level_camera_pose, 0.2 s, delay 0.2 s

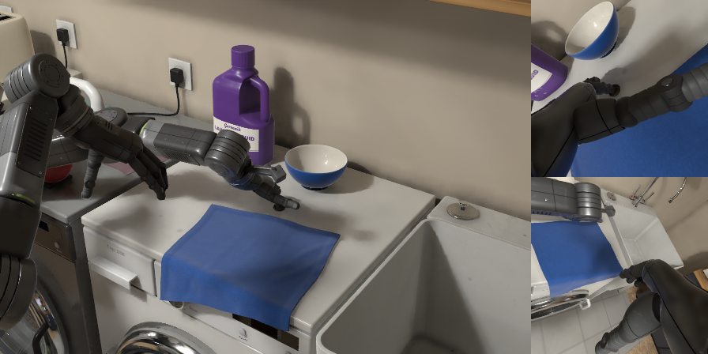R -228 532 913, 0 100 0, 99 0 17, 96, tips 15 -12 123, 21 106 124, 4 106 125, -13 107 122, -28 104 102. L -7 756 1170, -1 100 -4, -48 -4 -88, 96, tips 122 -1 31, 23 -122 116, 5 -154 102, -18 -145 97, -39 -125 83. Camera 1615, 0 49 87, 100 -1 0
R443633478500600500599500517096t500500500i500500500m500500500r500500500l500500500 L498689542499600496452496412096t500500500i500500500m500500500r500500500l500500500

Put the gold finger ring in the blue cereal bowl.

L496685543498600496458495409096t500501500i500496496m500501501r500499500l500499499
